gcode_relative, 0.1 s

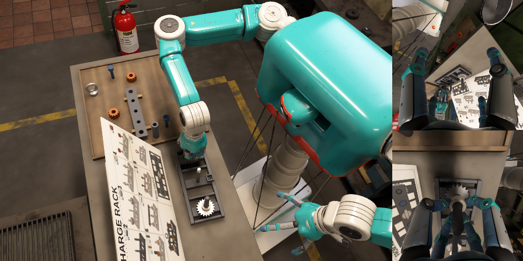R 418 -118 74, 0 0 -100, -51 86 0, 17, tips 0 -24 123, 25 0 122, 0 6 122, -6 0 122. L 351 230 189, 18 -36 -92, 33 90 -28, 126, tips 0 73 123, 73 0 123, 0 -73 123, -73 0 123. Camera 699 290 1005, -31 -43 -85, -85 53 3

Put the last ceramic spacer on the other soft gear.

T1 G91 G1 X0.2 Y0.1 Z-2.5 A0.0 B0.0 C0.0 S2.2
